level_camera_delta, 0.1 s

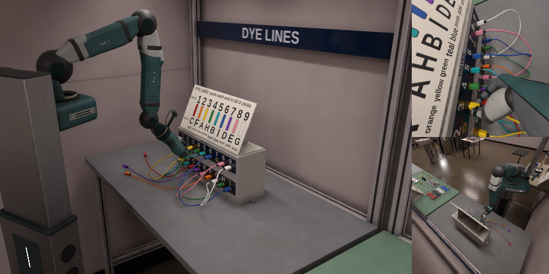R -84 590 1520, 42 42 80, 38 72 -58, 0, tips 15 36 124, 16 58 125, 7 44 63. Base. Camera 737, 0 34 94, 100 1 0

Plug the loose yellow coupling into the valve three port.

R504497504500500500499t505534482i507466481m500500500
